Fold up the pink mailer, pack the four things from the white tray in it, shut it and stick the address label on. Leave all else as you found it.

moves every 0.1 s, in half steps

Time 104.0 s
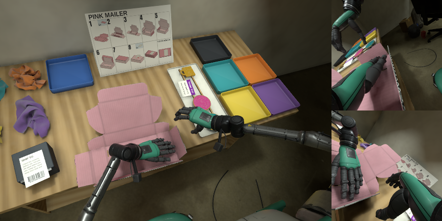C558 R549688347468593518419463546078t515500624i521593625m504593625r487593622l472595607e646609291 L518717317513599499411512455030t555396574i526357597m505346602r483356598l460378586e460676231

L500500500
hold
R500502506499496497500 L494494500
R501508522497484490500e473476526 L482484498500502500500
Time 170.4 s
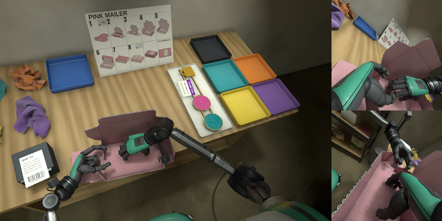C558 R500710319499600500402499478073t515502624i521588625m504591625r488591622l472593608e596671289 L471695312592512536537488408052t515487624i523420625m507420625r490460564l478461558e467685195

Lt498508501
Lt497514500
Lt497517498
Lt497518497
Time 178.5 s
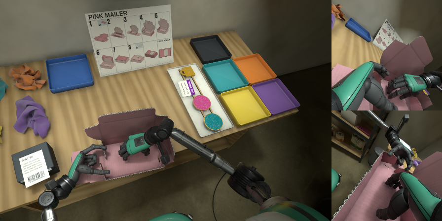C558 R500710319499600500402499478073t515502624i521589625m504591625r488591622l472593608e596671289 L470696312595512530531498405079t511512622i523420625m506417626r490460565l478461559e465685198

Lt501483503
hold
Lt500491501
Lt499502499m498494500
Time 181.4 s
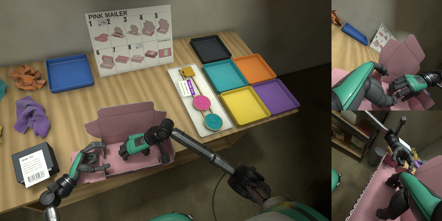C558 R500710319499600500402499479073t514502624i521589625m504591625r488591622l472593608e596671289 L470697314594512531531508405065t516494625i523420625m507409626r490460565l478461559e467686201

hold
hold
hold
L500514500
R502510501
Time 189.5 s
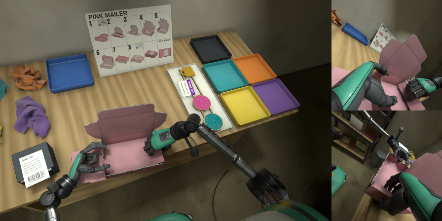C558 R522704323494600499404494474033t515525623i521573625m504573625r488570622l472571609e613671284 L470697313594512531531508405064t517493625i523420625m508409626r490460565l478461559e468686200

R509510505501500492500l500498500
R509508505501500492500t500502500i500495500m500497500r500499500l500498500
R507506505500500494500l500498500
Rt500502500i500495500m500497500l500498500
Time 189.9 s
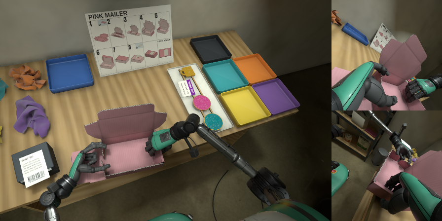C558 R524706323499600500403499474028t515528623i521571625m504571625r488569621l472568609e613671285 L470697313594512531531508405064t517493625i523420625m508409626r490460565l478461559e468686200

R501502503501500498500t500502499i500495499m500497499l500498500
Rt500504499i500494499m500496499l500498500
Rt500504499i500493499r500499500l500498500
Rt500504500m500496500
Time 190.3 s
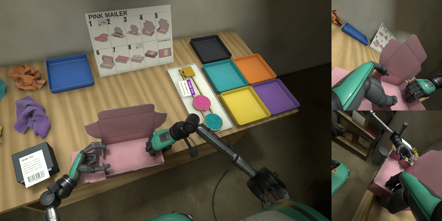C558 R524706323500600500403500474022t515532623i521569625m504569625r488569621l472566609e613671285 L470697313594512531531508405064t517493625i523420625m508409626r490460565l478461559e468686200

Rt500504499i500493498r500499500l500499500
Rt501505499i499492498m500495499r500499500l500498500
Rt501507498i499491498m500495499r500499500
Rt501507498i499490498m500494499r500499500
R505502504t501508498i500490498r500498500l500499500
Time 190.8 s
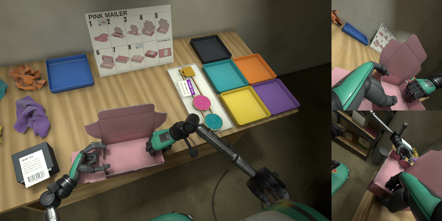C558 R524706323500600500403500474018t516534623i521567625m504568626r488567621l472564609e613671285 L470697313594512531531508405064t517493625i523420625m508409626r490460565l478461559e468686200

R507502505t501510497i500489497m500494498
R509502505t501511497
R509504503t501512496i500489497m500494498r500498499
Rt501513496i500488497r500497499
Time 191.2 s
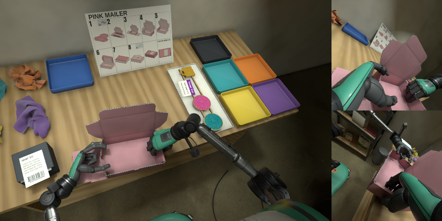C558 R525706323500600500403500474018t515534623i521567625m504567625r487566621l472563609e614670285 L470697313594512531531508405065t517494625i523420625m508408626r490460565l478461559e468686200

Rt501514495m501493498
Rt501515495i499487497r500498500
Rt502516494i499486496
hold
Rt502518493i500485495m500492497r500497499
hold
Rt502519492i499484495m500491497
Rt502520492
R503502503499500504500t502521491i499483495r501497499
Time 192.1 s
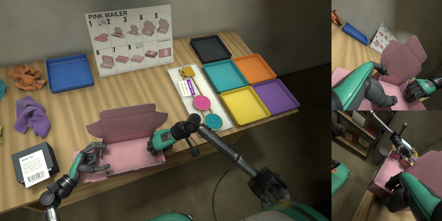C558 R525706323499600500403500474017t515535623i521567625m504567625r487566621l472563609e614670285 L470697313594512531531508405065t517494625i523420625m508408626r490460565l478461559e468686200

R503502503497502508500t502522490m500490496
R505500504496502511500t503525489i500480494m500488496l500498500
R504500501496500511500
R503500503498500512500t503526489i499479493m501487496r500496499
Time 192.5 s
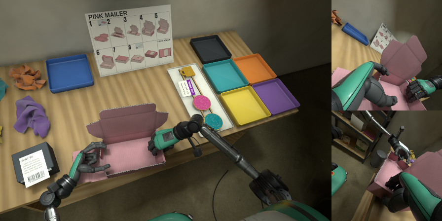C558 R525706323493600498404492475016t515535622i522566626m503566626r488566621l472562609e615671283 L470697313594512531531508405065t517494625i523420625m508407626r490460565l478461559e468686200

R503498503498500512500t503528487i499478492m501487495
R503498503496500511500t503529486l501498500
R501498503496500511500
hold
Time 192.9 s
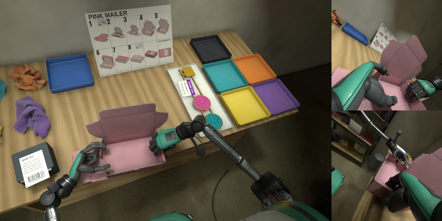C558 R525706324485599496405485475012t516537622i522563625m504564625r488564621l473562609e617672281 L470697313594512531531508405065t517494625i523420625m508407626r490460565l478461559e468686200

hold
R497500501499502502500r500497500l500497499
R496500500
Rt503524489i498484494m500493498r500498500l500496499
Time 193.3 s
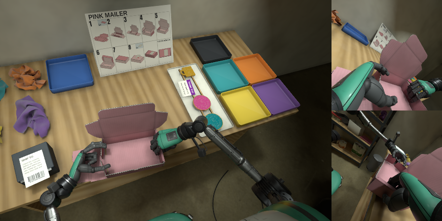C558 R526706324483599496405483475003t516541621i522559624m504560623r488561621l473561609e618672281 L470697313594512531531508405065t517494625i523420625m507407626r490460565l478461559e468686200

Rr500497499
R496498500500500500500
R494500500500500494500t503525488m501493497
R494502500503500486500
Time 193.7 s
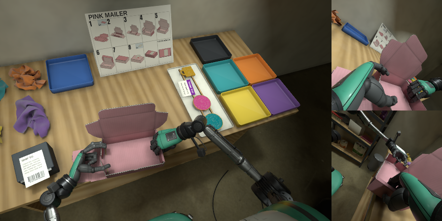C558 R526706323487599496404486475003t516540621i522559625m504559624r488560621l472560609e617672281 L470697313594512531531508405065t517494625i523420625m507407626r490460565l478461559e468686200

R494504500504500482500
R494504500504500482500
R494504500504500482500
R496506500506500483500
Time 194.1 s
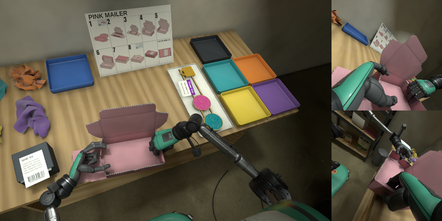C558 R526706323499600499403499474004t516540622i522559625m504559624r488560620l473559609e615671285 L470697313594512531531508405066t517494625i523420625m507406626r490460565l478461559e468686200

R496506500504500482500
R497508501504502482500
R497508501502502488500
R499508502502500494500
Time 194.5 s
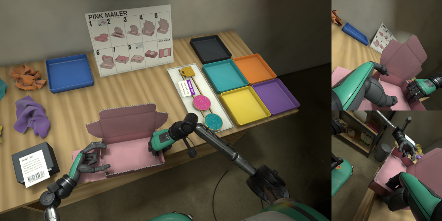C558 R525706323508600502404508475004t516540622i522558625m504559624r488559620l473558609e613670287 L470697313594512531531508405066t517494625i523420625m507406626r490460565l478461559e468686200

hold
hold
L501494503
L500476500
L491456490
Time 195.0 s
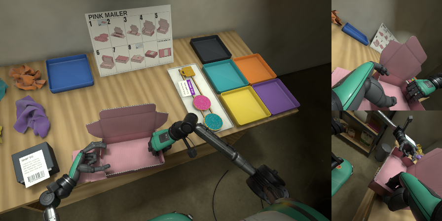C558 R525706323508600502404508474004t516540622i522558625m504559624r488559620l473558608e612670287 L470695313594512531531507405067t514495625i523420625m504406626r490460565l478461559e467686199

L480448480500500500500m499502500
L477464475509502510500
L484484479518506520500
R505506504 L490498481524506526500
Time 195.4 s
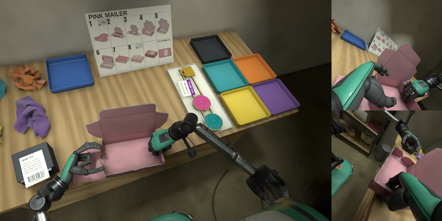C558 R525706323508600502404508475004t516540622i522558625m504559624r488559620l473558608e613669287 L467688308594516531529514405066t514495625i523420625m503407626r490460565l478461559e465684196

R509502505499498497500 L490500481526506527500
R512502509501494498500 L490500481524506526500
R514502507501492498500 L492498480524506528500
R516502508500494500500 L492500480524506528500
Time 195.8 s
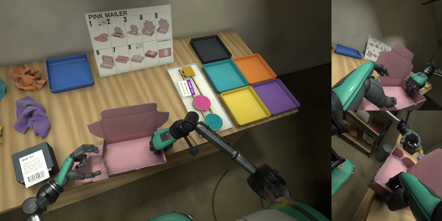C558 R527706325508600503405508471004t516540622i522559625m504559624r488559620l473558608e613669288 L465688305590529531520536409066t514495625i523420625m503407626r490460565l478461559e465684195

R517502506500494500500 L491500479526506529500
R515502506501492498500t502528486i498481493m500492498r500498500 L491500479526506527500
R515502506501492498500 L492500480524506526500
R514502507501494498500 L492502480524506528500
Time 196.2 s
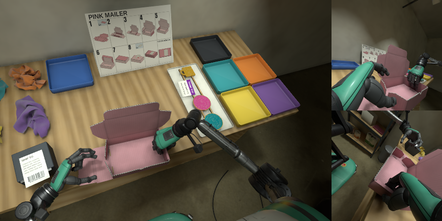C558 R530706326508600503406508467004t516540622i523559625m504559625r488559621l473558608e614668288 L463689300585541534508554416066t514495625i523420625m503407626r490460565l478461559e466684194

R516504508500494500500 L492502480524506528500
R515504506498492499500 L491500479524506528500
R515504506499492497500r501497499 L492500480524506526500
L493502478524506528500
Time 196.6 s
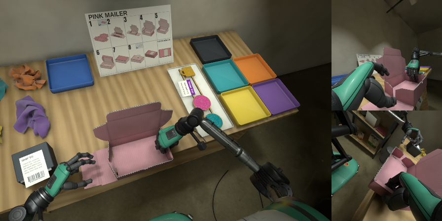C558 R533706327508600503408508462004t516540622i523558625m504558625r488558621l473558608e615667288 L461689296577551539492568427066t514495625i523420625m503407626r490460565l478461559e465684193

R506504502 L493502478524506528500
L493502478524506528500
L492500480524506526500
L492502480524506526500
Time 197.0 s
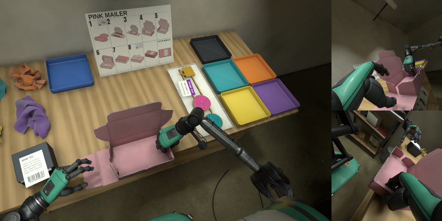C558 R534706328508600503408508462004t516540622i523558625m504558625r488558620l473558608e616667289 L459690292568558546475576440066t514495625i523420625m503407626r490460565l478461559e466684191

L493502478524506528500
L493502478524506528500
L492500480523506525500
L494500487515504516500
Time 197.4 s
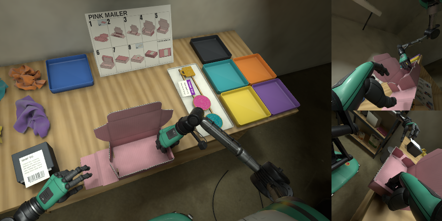C558 R534706328508600503408508462004t516540622i523558625m504558625r488558620l473558608e616667289 L457691288558562554458579455066t514495625i523420625m503407626r490460565l478461559e466684189

hold
hold
L501500503
hold
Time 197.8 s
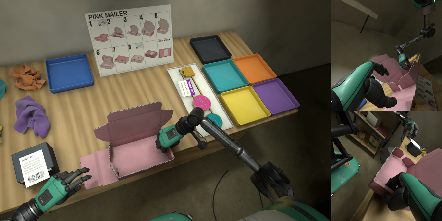C558 R534706328508600503408508462004t516540622i523558625m504558625r488558620l473558608e616667289 L456691287556562555455579457066t514495625i523420625m503407626r490460565l478461559e466684188

hold
Ri497481491m500492496r500498499 L502500501
L503498499
hold
R502504501500500500500
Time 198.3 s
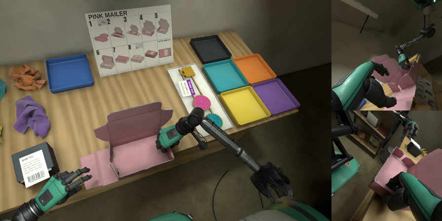C558 R534706327508600503408509462004t515540622i520558625m503558624r488558620l473558608e616667289 L457690287557562555455579457066t514495625i523420625m503407626r490460565l478461559e466684188

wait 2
Li500499500
Lt500504500i500492501m500498500r500501505l500500501
Lt501510500i499487501m500493500r499499526l501503514
Lt501514499i498480499m501489500r497473551l500491539
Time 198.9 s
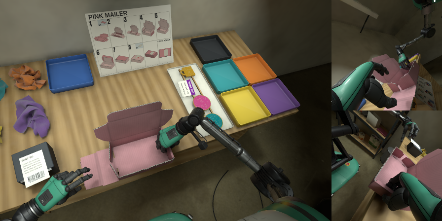C558 R534706327507600503408508461003t515540622i520558625m503558624r488558620l473558608e616667288 L457690287557562555455579457076t514499625i523412626m503405626r490462574l479462563e466684188

Lt501513498i498483498m501489499r496446549l495458547
Lr498438526l492435527
Li499496499r500459505l494450505
Lm500499500l499478495
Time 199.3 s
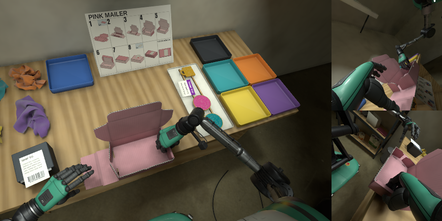C558 R534706327507600503408508461003t515540622i520558625m503558624r488558620l473558608e616667288 L457690287557562555455579457096t515512623i521395624m504394625r487399623l472404607e466684188

Lr500494499l500491495
hold
hold
Lr500499500
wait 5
Rt501518492i500489496m501495498r500499500
Rt500503499i500498500m500499500r500499500
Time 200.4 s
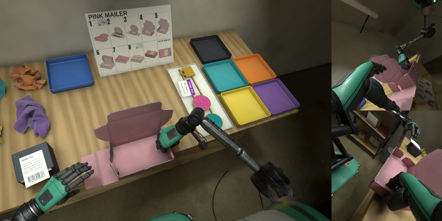C558 R534706328507600503408508462004t515539622i521559625m504559624r488558620l473558608e616667288 L457690287557562555455579457096t515512623i521394624m504394625r487393622l473399604e466684188

Rt500499500i500501500m500501500r500501500l500501500
Rt500499500i499501500m500501500r500502500l500502500
Rt500499500i500502500m500502500r500503500l500503500
R500502500t500498500i500502500m500503500r500503500l500503500
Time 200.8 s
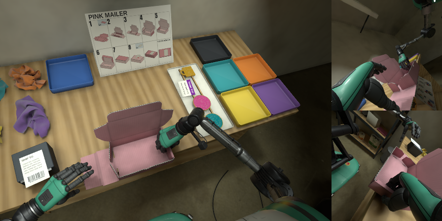C558 R534707328508600503408508462009t515537623i520561626m504561625r488561621l473560608e616667288 L457691287557562555455579457096t515512623i521394624m504394625r487393622l473399604e466684188

Rt500490501i500507500m500508500r500508500l500509500
Rt500484501i500515499m500513500r500511501l500511501 L500500500
Rt500485502i500512500r500512501l500513501
Rt500490501l499510500
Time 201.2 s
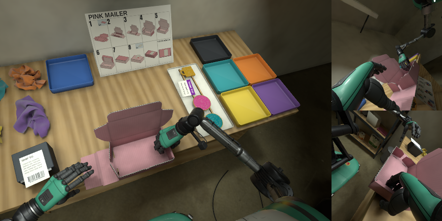C558 R534707328508600503408509462037t515522624i521575625m504573625r488573621l473574609e616667288 L457691287557562555455579457096t515512623i521394624m504394625r487393622l473398604e466684188

hold
Rm500501501
Rl500501500
hold
R500498500
R500496500
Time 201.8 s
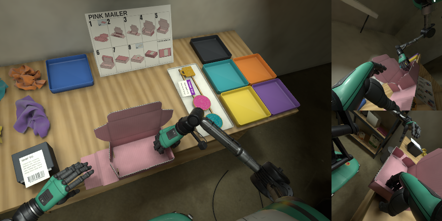C558 R534706328508600503408509462041t515519624i521575625m504575626r488575621l472578609e616667288 L457691287557562555455579457096t515512623i521394624m504394625r487393622l473398604e466684188

R502490501
R502484501
R500482500
hold
